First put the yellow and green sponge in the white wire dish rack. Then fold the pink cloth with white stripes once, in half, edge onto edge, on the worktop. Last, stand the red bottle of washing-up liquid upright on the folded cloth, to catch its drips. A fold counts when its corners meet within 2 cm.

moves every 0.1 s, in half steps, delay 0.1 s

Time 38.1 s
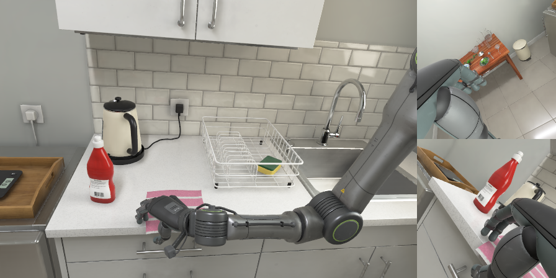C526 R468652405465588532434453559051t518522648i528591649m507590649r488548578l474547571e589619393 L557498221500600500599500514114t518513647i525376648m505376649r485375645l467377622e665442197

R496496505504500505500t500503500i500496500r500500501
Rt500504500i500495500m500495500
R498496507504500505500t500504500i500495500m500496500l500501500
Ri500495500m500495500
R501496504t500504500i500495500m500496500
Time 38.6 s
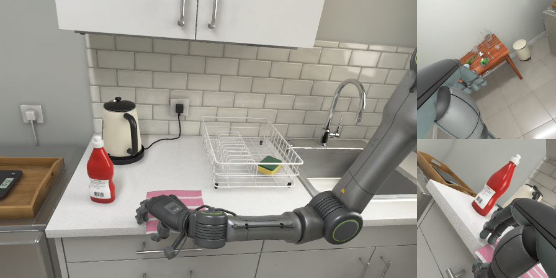C526 R467651405463586534436449558039t518527648i528584649m507583649r488548579l474546571e589619393 L557498221500600500599500514114t518513647i525376648m505376649r485375645l467377622e665442197

R504496502t500504500i500495500m500495500
R506494498t500504500i500495500m500496500l501500500
R508494497t500504500i500495500m500495500
R508494497t500504500i500495500m500496500
R507494500t499505500i500495500m500495500
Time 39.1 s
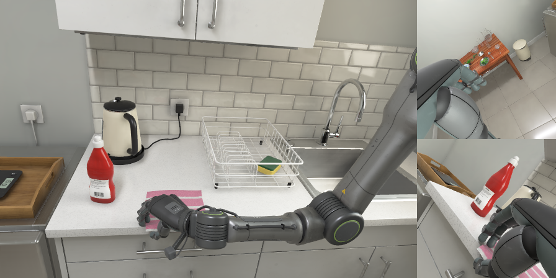C526 R468650405462586534436449557026t518532648i528576649m507576649r488548579l475547571e590619392 L557498221500600500599500514114t518513647i525376648m505376649r485375645l467377622e665442197

R507492500499500498500i500495500m500496500
R506492498t500505500i500495500m500495500
R508492497t500504500i500496500m500495500
R508494497t500505500i500495500m500495500
R508494497t500505500i500495500m500495500
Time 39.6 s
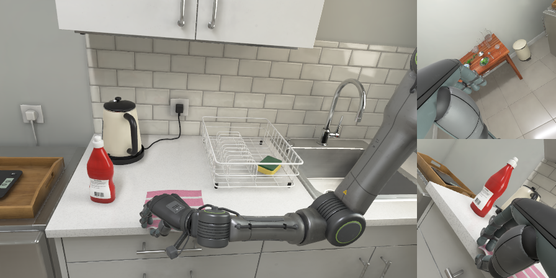C526 R469649404463586534436449558011t518539648i528568649m507568649r488548579l475547571e591619392 L557498221500600500599500514114t518513647i525376648m505376649r485375645l467377622e665442197

R506494498t500505500i500494500m500495500
Rt500505500i500494500m500495500
Rt500505500i500494500m500495500
Rt500505500i500494499m500495500
Rt500505500m500495500
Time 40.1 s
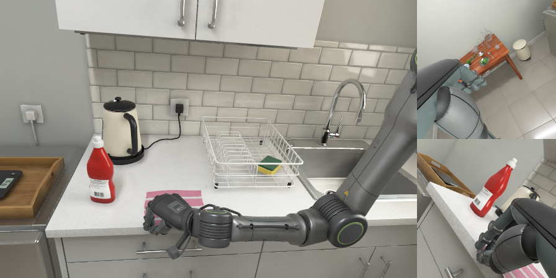C526 R470648404463586534436449558000t518546648i529561650m507561650r488548579l475547571e591619391 L557498221500600500599500514114t518513647i525376648m505376649r485375645l467377622e665442197

Rt500507499
Rt500508498i499495499m500496498
Rt501515495i497493497m499493496r500500497l500500497
Rt502521492i496490496m499490494r500500496
Rl501500497
Rr500500497l501501497
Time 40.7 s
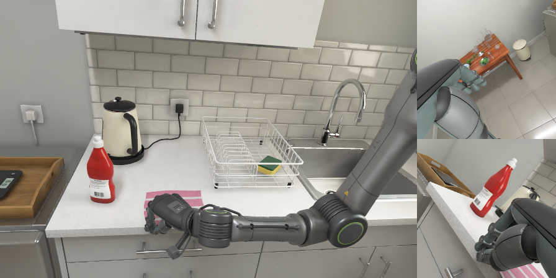C526 R470648404463586534436449558000t518546649i528557648m507560650r488548576l475547569e591619391 L557498221500600500599500514114t518513647i525376648m505376649r485375645l467377622e665442197

Rr500500497l501501497
Rr500500497l500501497
Rr500501497l500500497
Rr500501497l500501497
Rr500501497
Rr500501497l500501498
Rl500501498
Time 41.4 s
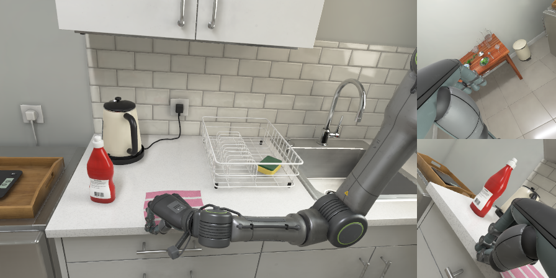C526 R470648404463586534436449558000t518546649i528556648m508559650r488549569l474549562e591619391 L557498221500600500599500514114t518513647i525376648m505376649r485375645l467377622e665442197

Rr499501498
Rr499502499
hold
Rr500502499
Rr500501499
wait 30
R504484519491512492500
R508468537482522483500
R516458551472532476500
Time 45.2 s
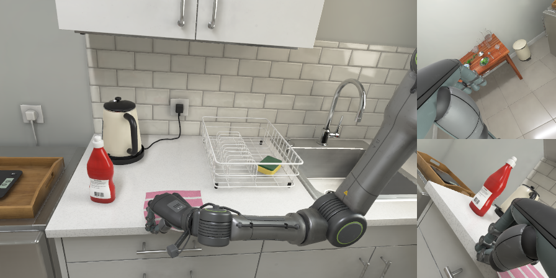C526 R470648405465588534437452560000t518546649i528556648m508559650r488551566l474550560e591619391 L557498221500600500599500514114t518513647i525376648m505376649r485375645l467377622e665442197

R529460558467536472500
R546468561463540470500
R561478564459544468500
R558480574453546470500
R545478586451548472500
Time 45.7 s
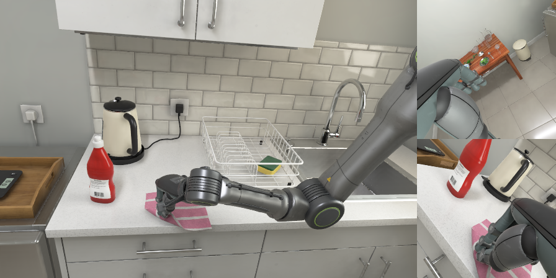C526 R478642415488598517449479584000t518546649i528556648m508560650r488551566l474550560e581616402 L557498221500600500599500514114t518513647i525376648m505376649r485375645l467377622e665442197

R515470604449548476500
R487462615448548477500
R458464624446548481500
R441470624444550485500
R435490614444550489500
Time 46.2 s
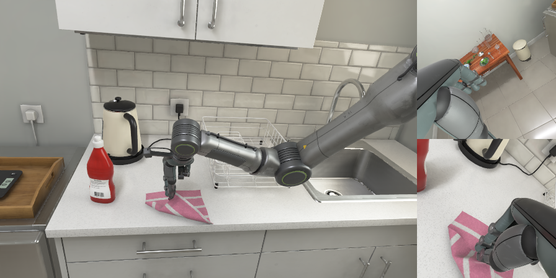C526 R478637434503599483478517596000t518547649i528556648m508560650r488551566l474550560e567604430 L557498221500600500599500514114t518513647i525376648m505376649r485375645l467377622e665443196

R441510597445550494500
R448530564447548500500
R455540534451546504500
R461546502455542506500
R467544482460538507500
